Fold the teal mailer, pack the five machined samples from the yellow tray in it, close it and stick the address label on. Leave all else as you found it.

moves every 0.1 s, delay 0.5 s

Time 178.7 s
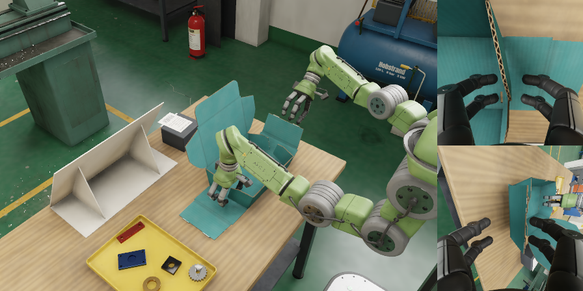C542 R572727538453569445455428447064t519460641i518540641m482540641r482460642e641685507 L509748462495600504436500423034t519524631i518474631m482475631r482525631e570697411

Lt500496500i500505500m500505500r500495500
Lt500496500i500505500m500505500r500495500
Lt500496500i500505500m500505500r500495500
Lt500496500i500505500m500505500r500495500
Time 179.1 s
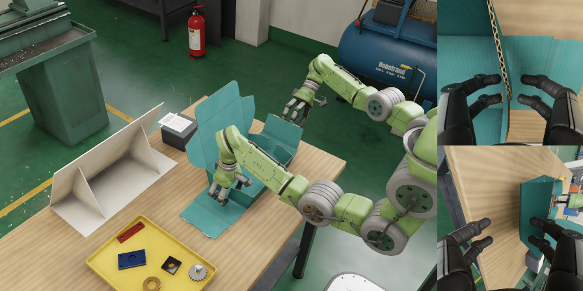C542 R572733539452568444456427448064t519460641i518540641m482540641r482460642e640688508 L509748462495600504436500423026t519522631i518480631m482481631r482519631e570697411

Lt500496500i500505500m500505500r500495500
Lt500496500i500505500m500505500r500495500
Lt500495500i500505500m500505500r500495500
Lt500495500i500505500m500505500r500495500
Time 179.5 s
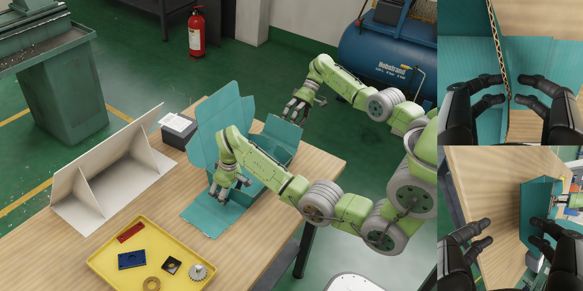C542 R572733539452568445456427448064t519460641i518540641m482540641r482460642e640688508 L509748462495600504436500423015t519517631i518486631m482487631r482513631e570697411

Lt500495500i500504500m500500499r500500499
Lt500499499i500502499m500503498r500497498
Lt500494495i500511493m500512492r500488492
Lt500489490i500519485m500520486r500480486
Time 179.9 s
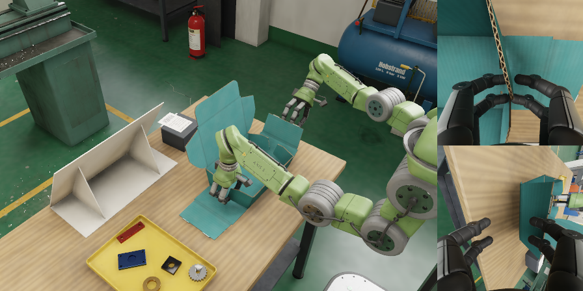C542 R572733539452568445456427448064t519460641i518540641m482540641r482460642e640688508 L509748462495600504436500423004t519512631i518492631m482492631r482508631e570697411

Lt500486489i500522482m500523482r500477482
Li500521483m500523483r500477483
Lt499487491r500478484
hold
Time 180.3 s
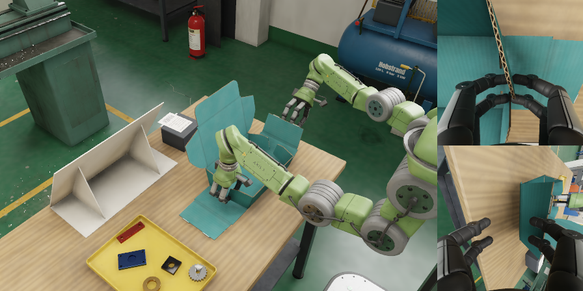C542 R572733539452568445456427448064t519460641i518540641m482540641r482460642e640688508 L509748462496600504436500423000t519510631i518494631m482492631r482508631e570697411

hold
hold
L502505501
L503508503
